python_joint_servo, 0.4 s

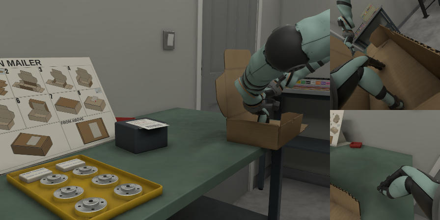R joints 76 44 -112 50 12 27 125, 636 -206 50, -3 63 -78, 100 7 2, 0, tips 11 39 103, 19 39 104, 3 39 104. L joints 64 37 -78 77 112 -45 -32, 486 41 12, 1 -3 -100, -14 99 -3, 81, tips 13 11 102, 18 -88 105, 3 -90 105. Torso joints 318. Base. Camera 68 985 276, 65 -74 -18, -75 -66 0
right.servo_j([1.328, 0.764, -1.951, 0.880, 0.210, 0.465, 2.188])
right.gripper.move(0.000)
right.move_thumb(0.011, 0.039, 0.103)
right.move_index(0.019, 0.039, 0.104)
right.move_middle(0.003, 0.039, 0.104)
left.servo_j([1.115, 0.645, -1.363, 1.345, 1.953, -0.780, -0.567])
left.gripper.move(0.081)
left.move_thumb(0.013, 0.011, 0.102)
left.move_index(0.018, -0.088, 0.105)
left.move_middle(0.003, -0.090, 0.105)
torso.move(0.318)
base.move(0.000, 0.000, 0.000)

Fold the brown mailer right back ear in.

right.servo_j([1.305, 0.781, -1.878, 1.063, 0.267, 0.261, 2.177])
right.move_thumb(0.017, 0.064, 0.088)
right.move_index(0.015, 0.021, 0.094)
right.move_middle(0.005, 0.031, 0.099)
left.servo_j([1.106, 0.624, -1.369, 1.309, 1.954, -0.784, -0.578])
left.gripper.move(0.072)
left.move_thumb(0.012, 0.005, 0.103)
left.move_index(0.018, -0.089, 0.104)
left.move_middle(0.001, -0.084, 0.107)
